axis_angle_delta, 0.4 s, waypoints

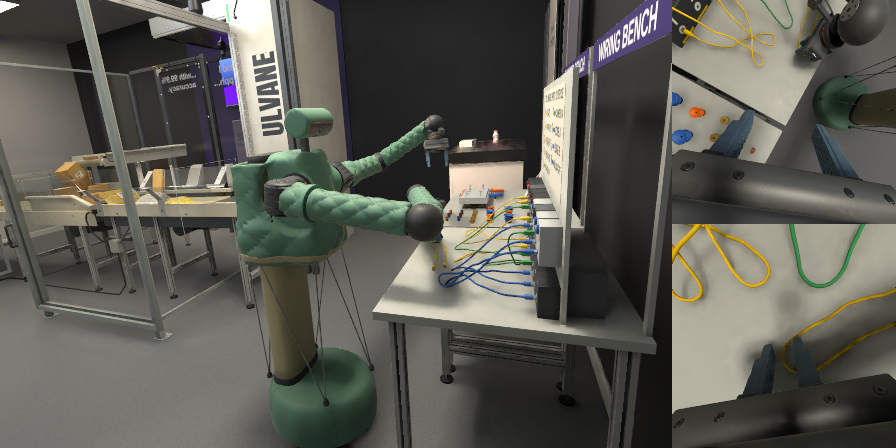R 565 193 878, 42 1 -91, 2 -100 0, 24. L 520 451 1162, 13 -41 -90, -95 -31 0, 71. Base. Camera 870 -1405 1374, -43 87 -24, 90 42 -10

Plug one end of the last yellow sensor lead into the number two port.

right position: -0.2 -6.7 6.0; rotation: -0.01 0.01 1.00 9.6
left position: 2.0 -9.0 -3.0; rotation: -0.82 -0.19 -0.54 5.3; gripper: 3.0
base: 0.0 0.0 0.0
